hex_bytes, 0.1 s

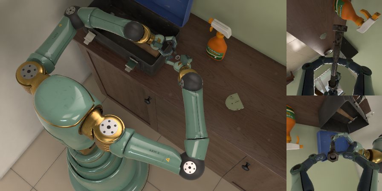R 47 1057 549, -23 52 82, -97 -19 -15, 27, tips 0 -19 85, 0 19 85. L 43 1090 591, 81 58 -12, 53 -62 57, 3, tips 0 9 84, 0 -5 84. Camera 1337, -6 93 36, 100 6 0

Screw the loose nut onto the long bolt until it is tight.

8017F77F88067EC569AB7800800800800800800800800800800800800FFF800800800800800800
